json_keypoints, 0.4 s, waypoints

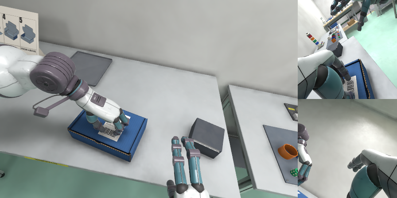R 633 -246 198, 78 45 -44, 38 22 90, 119, tips 21 -14 152, 30 128 154, 6 130 155. L 675 -4 100, 5 -6 -100, -37 92 -8, 30, tips 22 -32 153, 29 -83 154, 6 -83 154. Base. Camera 454 -207 599, 63 23 -74, 46 -88 13
{"right": {"points": [539.1, -300.0, 251.0, 606.1, -261.5, 135.9, 658.9, -230.8, 260.8], "thumb": [21.1, -13.5, 151.9], "index": [30.0, 128.3, 154.1], "middle": [5.9, 129.9, 154.8]}, "left": {"points": [668.0, 3.8, 219.3, 665.1, 19.6, 97.8, 683.9, -26.9, 101.7], "thumb": [22.1, -32.2, 153.0], "index": [29.5, -82.8, 154.3], "middle": [5.9, -83.1, 153.9]}, "base": [0.0, 0.0, 0.000]}

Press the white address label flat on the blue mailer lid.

{"right": {"points": [539.3, -300.0, 250.8, 606.2, -261.5, 135.6, 659.1, -230.9, 260.5], "thumb": [21.3, -13.6, 151.9], "index": [29.9, 130.1, 153.6], "middle": [5.8, 130.2, 154.8]}, "left": {"points": [665.0, 3.4, 209.1, 661.9, 19.0, 87.6, 680.6, -27.3, 91.5], "thumb": [21.9, -32.3, 152.9], "index": [29.4, -83.0, 154.4], "middle": [5.9, -83.3, 153.2]}}
